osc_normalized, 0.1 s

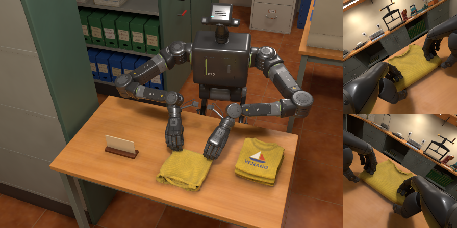R 509 -126 40, 19 21 -96, 98 -2 19, 32, tips 15 24 124, 21 70 125, 4 70 125, -12 71 122, -27 73 109. L 530 8 39, 11 -26 -96, -94 28 -18, 32, tips 15 -23 125, 21 -70 126, 4 -70 125, -12 -71 121, -28 -73 109. Base. Camera 1717 157 1260, -75 -20 -64, -22 98 -5

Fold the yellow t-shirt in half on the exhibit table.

[0.006, 0.000, -0.016, 0.000, 0.000, 0.000, 0.34, 0.000, 0.000, 0.000, 0.000, 0.000, 0.000, 0.000, 0.000, 0.000, 0.000, 0.000, 0.000, 0.000, 0.000, 0.000, 0.010, 0.001, -0.017, 0.000, 0.000, 0.000, 0.33, 0.000, 0.000, 0.000, 0.000, 0.000, 0.000, 0.000, 0.000, 0.000, 0.000, 0.000, 0.000, 0.000, 0.000, 0.000, 0.000, 0.000, 0.000]
